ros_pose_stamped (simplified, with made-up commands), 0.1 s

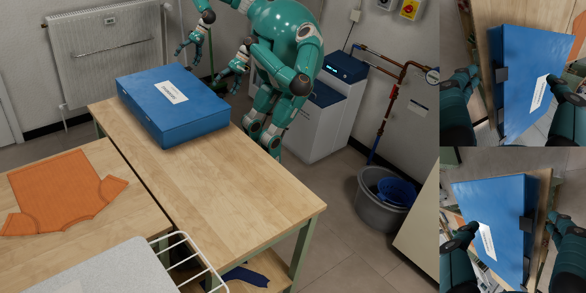R 502 -170 964, 57 0 -82, -82 0 -57, 117, tips 0 -67 145, 12 67 147, -12 67 147. L 498 169 965, 57 0 -82, 82 0 57, 116, tips 0 67 145, 12 -66 147, -12 -66 146. Base. Camera 1432 1431 1925, -45 -62 -64, -83 56 4
right_pose: {position: {x: 0.5024, y: -0.1698, z: 0.9640}, orientation: {x: -0.674, y: 0.676, z: -0.212, w: 0.212}}
right_gripper: {position: 0.1169}
right_thumb: {thumb_x: 0.0000, thumb_y: -0.0672, thumb_z: 0.1450}
right_index: {index_x: 0.0115, index_y: 0.0667, index_z: 0.1466}
right_middle: {middle_x: -0.0115, middle_y: 0.0669, middle_z: 0.1468}
left_pose: {position: {x: 0.4977, y: 0.1694, z: 0.9652}, orientation: {x: 0.676, y: 0.673, z: 0.213, w: 0.211}}
left_gripper: {position: 0.1162}
left_thumb: {thumb_x: 0.0000, thumb_y: 0.0672, thumb_z: 0.1453}
left_index: {index_x: 0.0115, index_y: -0.0660, index_z: 0.1465}
left_middle: {middle_x: -0.0115, middle_y: -0.0662, middle_z: 0.1461}
base: {forward: 0.0000, left: 0.0000, turn_left: 0.000}

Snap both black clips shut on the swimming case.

right_pose: {position: {x: 0.4983, y: -0.1791, z: 0.9786}, orientation: {x: -0.681, y: 0.683, z: -0.187, w: 0.187}}
right_gripper: {position: 0.1198}
right_thumb: {thumb_x: 0.0000, thumb_y: -0.0690, thumb_z: 0.1460}
right_index: {index_x: 0.0115, index_y: 0.0680, index_z: 0.1467}
right_middle: {middle_x: -0.0115, middle_y: 0.0672, middle_z: 0.1468}
left_pose: {position: {x: 0.4942, y: 0.1793, z: 0.9788}, orientation: {x: 0.683, y: 0.681, z: 0.187, w: 0.186}}
left_gripper: {position: 0.1194}
left_thumb: {thumb_x: 0.0000, thumb_y: 0.0692, thumb_z: 0.1453}
left_index: {index_x: 0.0115, index_y: -0.0680, index_z: 0.1465}
left_middle: {middle_x: -0.0115, middle_y: -0.0682, middle_z: 0.1461}
base: {forward: -0.0001, left: 0.0000, turn_left: 0.000}
